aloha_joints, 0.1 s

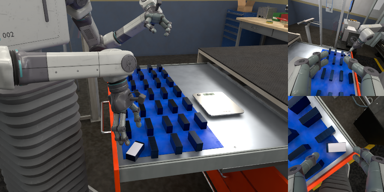R joints 74 16 -91 85 -119 75 -28, 511 65 89, 25 5 -97, 19 -98 0, 86, tips 0 -52 146, 12 51 147, -12 51 147. L joints -19 30 52 121 -81 85 -132, 389 428 343, 67 -62 -40, -63 -76 13, 38, tips 0 28 145, 12 -27 147, -12 -27 147. Torso joints 414. Camera 879 -396 514, -51 73 -45, 82 57 1
[-0.330, 0.525, 0.908, 2.112, -1.416, 1.487, -2.308, 0.30, 0.000, 0.028, 0.145, 0.012, -0.027, 0.147, -0.012, -0.027, 0.147, 1.287, 0.282, -1.580, 1.477, -2.084, 1.305, -0.497, 0.68, 0.000, -0.052, 0.146, 0.012, 0.051, 0.147, -0.012, 0.051, 0.147, 0.414]

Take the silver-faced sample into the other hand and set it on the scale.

[-0.330, 0.525, 0.907, 2.111, -1.416, 1.487, -2.308, 0.31, 0.000, 0.028, 0.145, 0.012, -0.027, 0.147, -0.012, -0.027, 0.147, 1.280, 0.277, -1.584, 1.465, -2.090, 1.295, -0.500, 0.69, 0.000, -0.052, 0.146, 0.012, 0.051, 0.147, -0.012, 0.051, 0.147, 0.414]
